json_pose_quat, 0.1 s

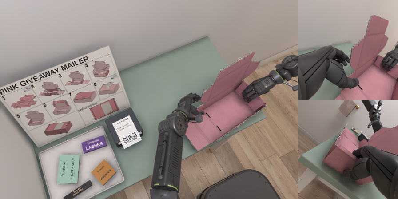R 488 -102 807, -1 27 -96, -2 96 27, 21, tips 11 34 104, 18 66 105, 4 68 104, -10 69 102, -23 73 92. L 523 171 926, -19 -72 -67, -96 26 -1, 46, tips 13 -10 104, 18 -69 106, 3 -68 105, -10 -69 102, -23 -70 91. Base. Camera 296 489 1738, 38 -17 -91, -43 -90 0
{"right": {"position": [0.488, -0.102, 0.807], "rotation": [0.004, 0.010, -0.991, -0.137], "gripper": 0.021, "thumb": [0.011, 0.034, 0.104], "index": [0.018, 0.066, 0.105], "middle": [0.004, 0.068, 0.104], "ring": [-0.010, 0.069, 0.102], "little": [-0.023, 0.073, 0.092]}, "left": {"position": [0.523, 0.171, 0.926], "rotation": [0.320, 0.552, -0.727, 0.253], "gripper": 0.046, "thumb": [0.013, -0.010, 0.104], "index": [0.018, -0.069, 0.106], "middle": [0.003, -0.068, 0.105], "ring": [-0.010, -0.069, 0.102], "little": [-0.023, -0.070, 0.091]}, "base": [0.000, 0.000, 0.000]}

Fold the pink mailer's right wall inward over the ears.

{"right": {"position": [0.489, -0.102, 0.808], "rotation": [0.004, 0.009, -0.990, -0.138], "gripper": 0.006, "thumb": [0.013, 0.050, 0.098], "index": [0.018, 0.058, 0.104], "middle": [0.004, 0.066, 0.105], "ring": [-0.010, 0.066, 0.101], "little": [-0.023, 0.075, 0.091]}, "left": {"position": [0.495, 0.163, 0.926], "rotation": [0.267, 0.516, -0.787, 0.206], "gripper": 0.045, "index": [0.017, -0.069, 0.106], "middle": [0.003, -0.069, 0.105], "little": [-0.023, -0.071, 0.091]}}
